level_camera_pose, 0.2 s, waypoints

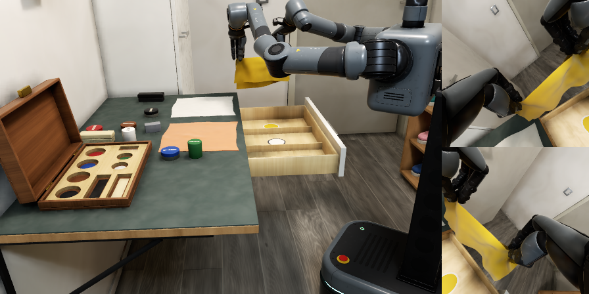R 237 321 1666, -1 100 5, -32 -5 95, 0, tips 17 34 122, 23 46 124, 6 45 123, -13 48 121. L 71 322 1639, -1 100 4, -1 4 -100, 0, tips 15 -36 124, 24 -49 124, 6 -48 125, -13 -47 121. Base. Camera 1296, -2 41 91, 100 4 0
R559580667499600505468495595000t500500500i500500500m500500500r500500500 L518581660499600504499504400000t500500500i500500500m500500500r500500500 B500500500

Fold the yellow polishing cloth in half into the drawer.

R566584669500600506474494596000t503522491i499487494m500495497 L523583664500600505492505400000t505470487i499516492m500509495r500499500
